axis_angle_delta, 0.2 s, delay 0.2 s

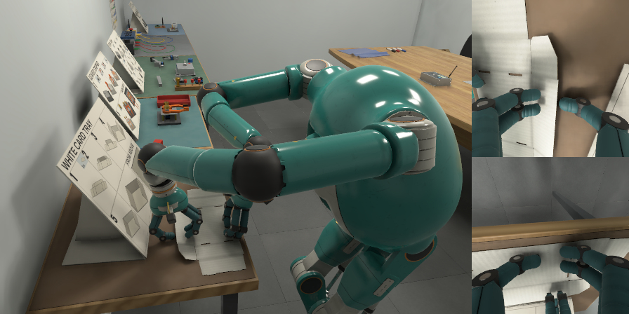R 402 64 4, 34 11 -94, -4 99 10, 25, tips 0 -21 129, 12 21 130, -12 21 131. L 526 70 11, -19 -1 -98, 98 0 -19, 25, tips 0 21 130, 12 -21 131, -12 -21 131. Base. Camera 540 810 629, -18 -86 -47, -98 20 2

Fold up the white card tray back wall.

right position: 0.1 -0.1 -0.9; rotation: -0.90 0.09 -0.42 0.3; gripper: 3.4; thumb: 0.0 -0.4 0.3; index: 0.0 0.7 0.5; middle: 0.0 0.0 0.0
left position: -2.8 0.1 0.3; rotation: -0.02 -1.00 -0.01 3.1; gripper: 2.6; thumb: 0.0 0.0 0.0; middle: 0.0 0.0 0.1
base: 0.0 0.0 0.0
